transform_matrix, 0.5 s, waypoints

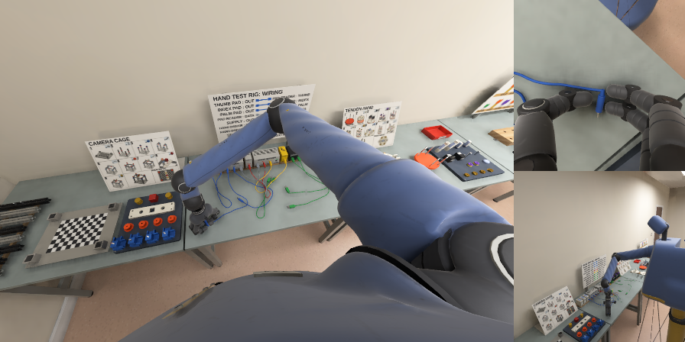R 505 165 2, 0 0 -100, -53 85 0, 19, tips 0 -22 158, 15 20 160, -15 20 160. Base. Head -12 52. Camera 131 -18 877, 60 -13 -79, -21 -98 0
matrix: -0.846 -0.533 0.000 0.505 -0.533 0.846 0.002 0.165 -0.001 0.001 -1.000 0.002; gripper: 0.019; thumb: 0.000 -0.022 0.158; index: 0.015 0.020 0.160; middle: -0.015 0.020 0.160
base: 0.000 0.000 0.000
head: -0.208 0.907

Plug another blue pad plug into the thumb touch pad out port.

matrix: -0.846 -0.533 0.000 0.504 -0.533 0.846 0.001 0.164 -0.001 0.001 -1.000 0.001; gripper: 0.009; thumb: 0.000 -0.018 0.158; index: 0.015 0.014 0.160; middle: -0.015 0.014 0.160
